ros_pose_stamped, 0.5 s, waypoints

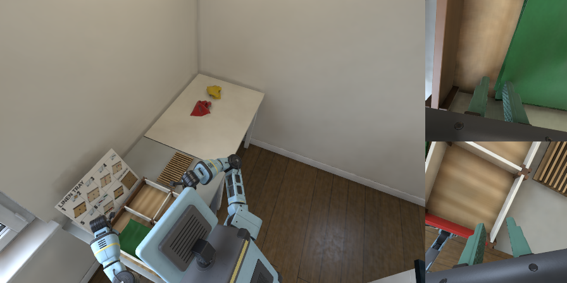R 419 -279 982, 21 0 -98, 62 -77 13, 32. L 677 74 836, -7 -1 -100, -100 -6 7, 22. Base. Camera 52 219 2191, 26 -59 -77, -90 -44 4
right_pose: {position: {x: 0.4185, y: -0.2790, z: 0.9819}, orientation: {x: 0.936, y: 0.336, z: 0.099, w: 0.036}}
right_gripper: {position: 0.0319}
left_pose: {position: {x: 0.6766, y: 0.0744, z: 0.8359}, orientation: {x: 0.729, y: -0.684, z: -0.023, w: 0.026}}
left_gripper: {position: 0.0218}
base: {forward: 0.0000, left: 0.0000, turn_left: 0.000}

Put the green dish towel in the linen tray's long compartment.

right_pose: {position: {x: 0.4184, y: -0.2790, z: 0.9819}, orientation: {x: 0.936, y: 0.336, z: 0.099, w: 0.035}}
left_pose: {position: {x: 0.6830, y: 0.0723, z: 0.8635}, orientation: {x: 0.729, y: -0.684, z: 0.024, w: -0.024}}
left_gripper: {position: 0.0398}
